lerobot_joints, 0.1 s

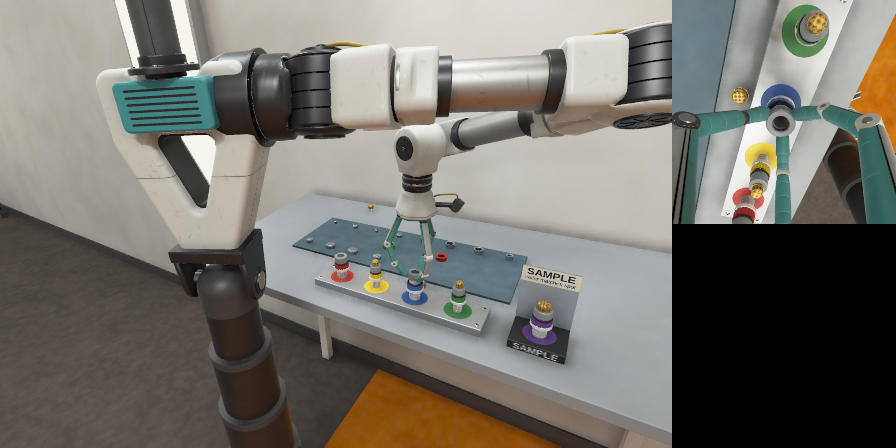R joints 76 100 -102 138 -107 71 76, 212 -339 86, -2 2 -100, -81 58 3, 25, tips 0 -23 198, 16 7 198, -15 7 197. Torso joints 490. Base. Camera -524 -319 561, 89 18 -42, 16 -98 -8
{"j1.pos": 75.6, "j2.pos": 99.7, "j3.pos": -101.9, "j4.pos": 137.8, "j5.pos": -107.1, "j6.pos": 71.1, "j7.pos": 76.1, "grip.pos": 14, "thumb_x.pos": 0.0, "thumb_y.pos": -22.9, "thumb_z.pos": 198.1, "index_x.pos": 15.9, "index_y.pos": 6.6, "index_z.pos": 197.9, "middle_x.pos": -15.1, "middle_y.pos": 7.0, "middle_z.pos": 197.4, "t1.pos": 489.8, "forward.pos": 0.0, "left.pos": 0.0, "turn_left.pos": 0.0}

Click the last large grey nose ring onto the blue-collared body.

{"j1.pos": 75.3, "j2.pos": 99.5, "j3.pos": -102.1, "j4.pos": 137.7, "j5.pos": -107.6, "j6.pos": 70.7, "j7.pos": 76.4, "grip.pos": 6, "thumb_x.pos": 0.0, "thumb_y.pos": 3.2, "thumb_z.pos": 189.1, "index_x.pos": -12.8, "index_y.pos": -13.9, "index_z.pos": 183.0, "middle_x.pos": 12.1, "middle_y.pos": -12.7, "middle_z.pos": 183.3, "t1.pos": 489.8, "forward.pos": 0.0, "left.pos": -0.1, "turn_left.pos": 0.0}
